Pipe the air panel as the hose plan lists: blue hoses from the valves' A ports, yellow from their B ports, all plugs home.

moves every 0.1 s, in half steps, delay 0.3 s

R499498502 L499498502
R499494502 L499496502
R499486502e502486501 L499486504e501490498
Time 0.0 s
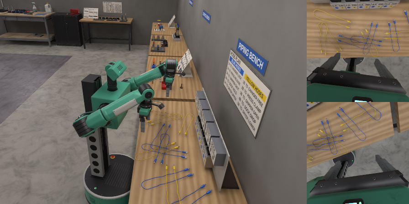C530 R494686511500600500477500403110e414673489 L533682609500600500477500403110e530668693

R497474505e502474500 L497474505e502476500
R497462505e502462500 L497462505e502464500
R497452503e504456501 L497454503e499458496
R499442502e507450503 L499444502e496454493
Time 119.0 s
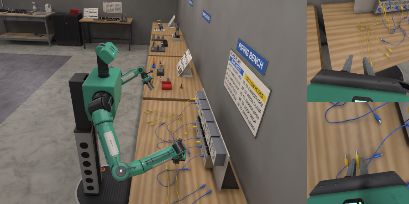C530 R548770531508591541598500480013e461734468 L506740737555579472455500410033e396741732

R528494512500554500500
R528498508500554500500
R526498508500554498500
R526498508500554498500
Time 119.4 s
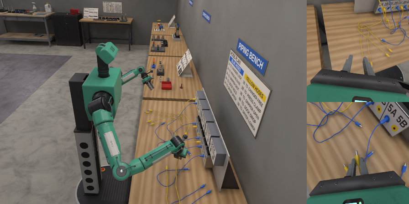C530 R554767533522591536585500448013e462737471 L506740737555579472455500410033e396741732

R526500508500554500500
R526500508500554500500
R526504508500556500500
R526508508500556500500
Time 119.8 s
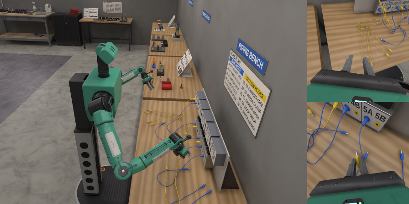C530 R561767535535591523554500416013e464742477 L506740737555579472455500410033e396741732

R526514508500554500500
R530516505498550500500
R550524503498536500500
R568528499500520500500
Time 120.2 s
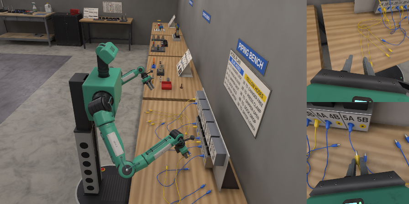C530 R566769537541591509521501402013e468747487 L506740737555579472455500410033e396741732

R568528497500510498500
R556522497
R540516497
R528510498
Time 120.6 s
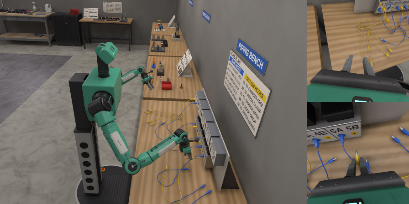C530 R578774538541591499498500400013e477747497 L506740738555579472455500410033e396741732

R514504498
R504500498
hold
hold
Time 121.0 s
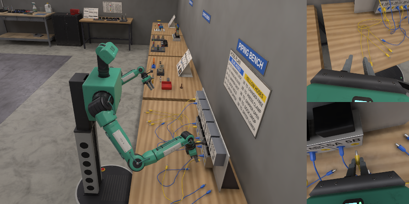C530 R587778538542591498497500400013e481746500 L506740738555579472455500410033e396741732

R500500498
R502500498
R504498500
R508496500
R510498498
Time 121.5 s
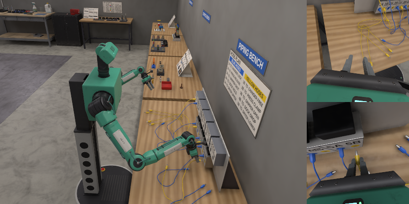C530 R587778538542591499497500400013e481746500 L506740737555579472455500410033e396741732

R510498498
R508498498
R508496498
R508498496
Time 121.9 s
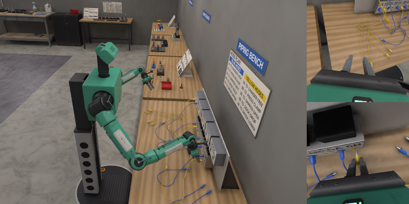C530 R589778538542591499497500400013e482745501 L506740738555579472455500410033e396741732

R510498496
R510498498
R510500498
R512500498
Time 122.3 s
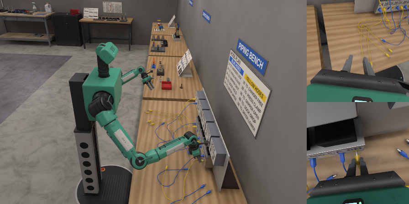C530 R591778538542591499497500400013e484745502 L506740738555579472455500410033e396741732

R512498496
R512498496
R516500496
R518500496
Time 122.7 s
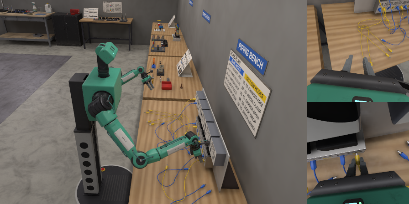C530 R593778538542591499497500400013e486744503 L506740737555579472455500410033e396741732

R518500496
R500500498500500500500
R500500498500500498500
hold
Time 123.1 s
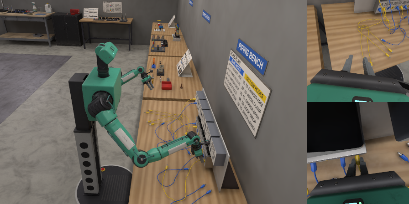C530 R594778538541591499498500400013e487743504 L505740738555579472455500411033e396741732

hold
hold
hold
R498498498500500500500
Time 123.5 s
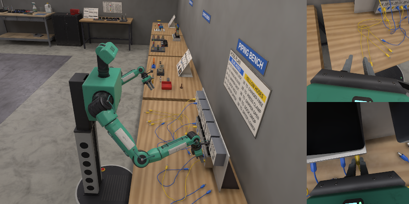C530 R594778538541591499498500400013e487743504 L506740737555579472455500410033e396741732

hold
hold
hold
R498500498500500500520
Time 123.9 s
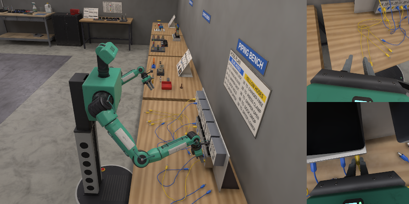C530 R594778538541591499498500400013e487743504 L506740738555579472455500410033e396741732

hold
hold
hold
hold
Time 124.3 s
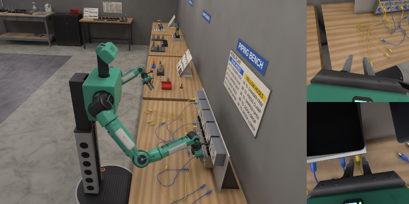C530 R594778538541591499498500400033e487743504 L506740738555579472455500410033e396741732

R490492498502500498500
R478484498
R458474499500500498500
R444464503500502498500
R444460513500516500500
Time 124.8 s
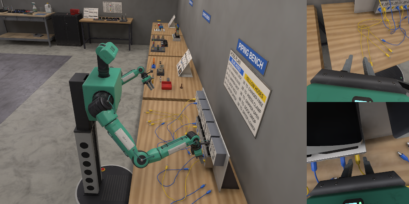C530 R592777538541591499498500400033e485744503 L506740738555579472455500411033e396741732

R456464529500532502500
R473472542500544502500
R485482548500550504500
R493490548502552504500
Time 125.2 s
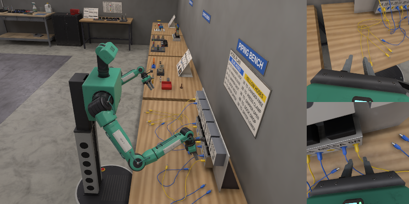C530 R581768542541591493482500402033e481747501 L505740737555579472455500410033e396741732

R493496546502554502500
R493498546500554502500
R493498548500552502500
R493502548502550502500
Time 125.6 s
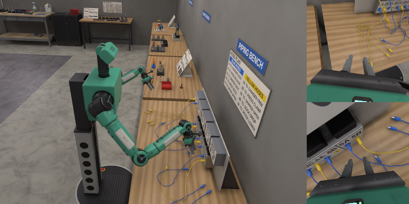C530 R580767551535592481450500413033e486749516 L506740738555579472455500410033e396741732

R493506544502550500500
R493512542500546500500e517490562
R493518538500540500500
R493524530502534500500
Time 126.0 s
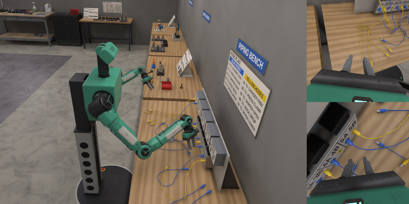C530 R579768561524592470422500438033e490748532 L506740738555579472455500410033e396741732

R494526526502528500500
R494528520502520500500
R496526512500514500500
R498518504
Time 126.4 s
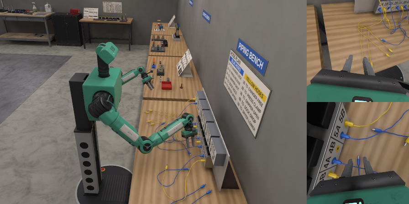C530 R577774569514593465407500462033e491747543 L506740738555579472455500410033e396741732

R498506500
R498500498502500500500
hold
R498498498500500500494
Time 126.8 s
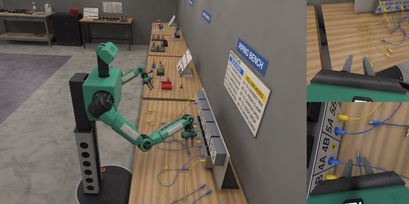C530 R577777570512593464406500467033e491747545 L506740738555579472455500410033e396741732

R496498508
R492498520500502500500
R487500534500506500504
R483506544500508500500
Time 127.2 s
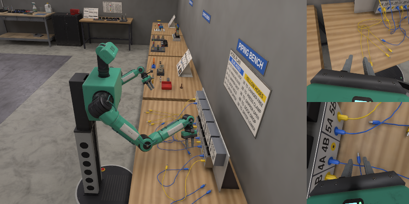C530 R577777571512593465406500467033e491747546 L506740737555579472455500410033e396741732

R485522538
R490542522
R496550504
R498544498
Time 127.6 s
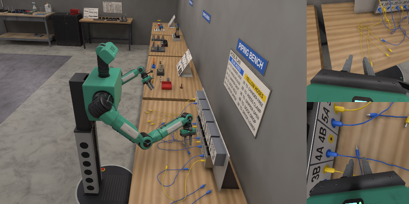C530 R574779579511593464404500471027e490747552 L506740738555579472455500410033e396741732

R498532498
R498524498
R500512492
R502504480
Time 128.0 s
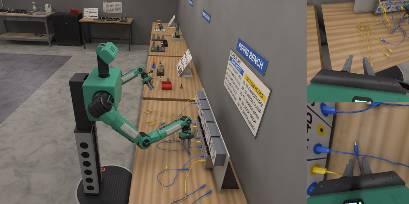C530 R574789580510593464404499471027e488749553 L506740737555579472455500410033e396741732

R506500472
R507500468e506498478
R507500470e508496478
R506500472
